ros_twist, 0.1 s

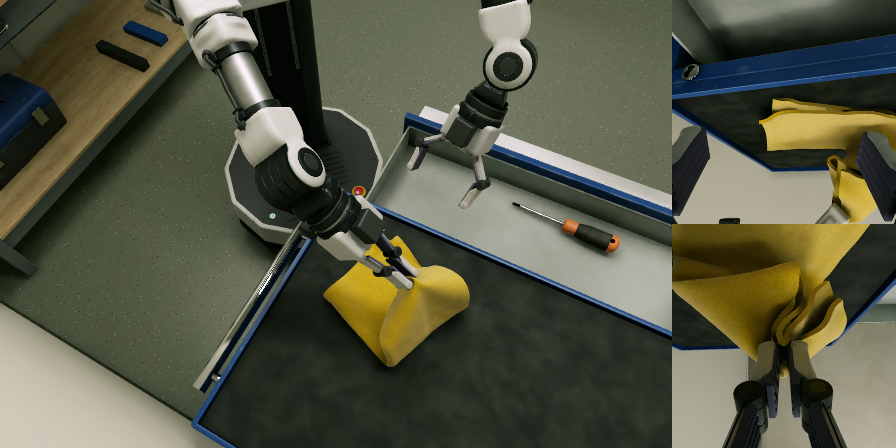R 828 20 1087, 50 53 -68, -73 69 0, 6. L 681 136 1042, 28 -52 -81, 88 48 0, 96. Camera 1087 -117 1766, -47 9 -88, 28 96 -5

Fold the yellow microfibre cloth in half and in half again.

right_twist: {linear: {x: -0.064, y: -0.048, z: -0.040}, angular: {x: -0.27, y: 0.27, z: -0.19}}
right_gripper: {position: 0.007}
left_twist: {linear: {x: 0.000, y: 0.000, z: 0.000}, angular: {x: 0.00, y: 0.00, z: 0.00}}
left_gripper: {position: 0.096}
